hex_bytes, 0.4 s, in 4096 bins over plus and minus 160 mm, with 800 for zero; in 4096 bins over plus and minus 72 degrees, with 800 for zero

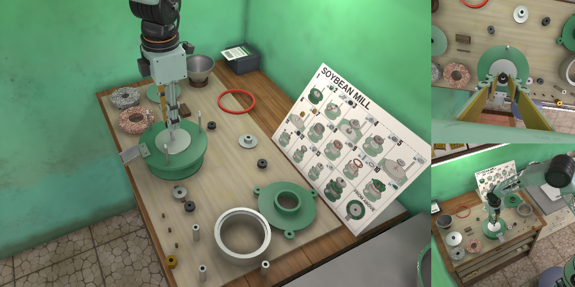R -130 650 730, 0 100 0, 45 0 -89, 31. Base. Camera 835, 0 72 70, 100 0 0

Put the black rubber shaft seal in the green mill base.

8097FB881800800800E57800800800
